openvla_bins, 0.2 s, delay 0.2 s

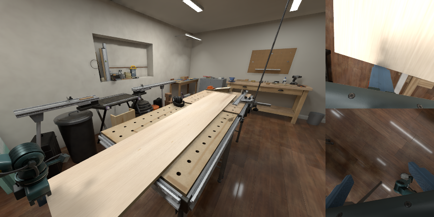R 483 229 160, 23 85 48, 18 45 -87, 110. L -422 324 423, -18 91 38, 77 37 -52, 0. Base. Head 11 20. Camera 458, 0 -94 -34

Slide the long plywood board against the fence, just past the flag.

128 128 128 128 128 128 255 129 127 130 128 128 128 0 128 128 128 128 128
